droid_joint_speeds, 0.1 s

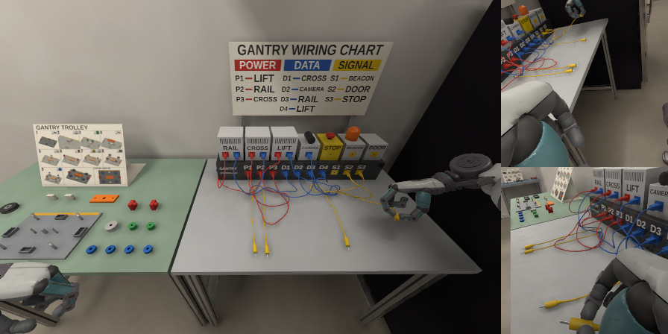R joints 83 76 -72 80 136 -80 -46, 580 -494 105, -47 37 -80, 62 78 -1, 0, tips 25 43 133, 28 69 136, 8 56 78. L joints 105 115 -97 134 122 -61 -49, 302 409 144, -22 -14 -97, -51 86 -1, 12, tips 24 -35 133, 26 -81 136, 9 -54 93. Torso joints 477. Base. Head 0 37. Camera 205 1 603, 80 0 -60, 0 -100 0

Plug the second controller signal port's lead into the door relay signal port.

[-0.16, 0.28, 0.06, 0.25, 0.14, 0.86, 0.54, 1.00, 0.010, 0.016, -0.008, -0.001, -0.019, -0.014, 0.000, -0.007, 0.014, 0.00, 0.00, 0.00, 0.00, 0.00, 0.00, -0.01, 0.90, 0.000, 0.000, 0.000, 0.000, 0.000, 0.000, 0.000, 0.000, 0.000, 0.000, 0.000, 0.000, 0.00, 0.00, 0.00]
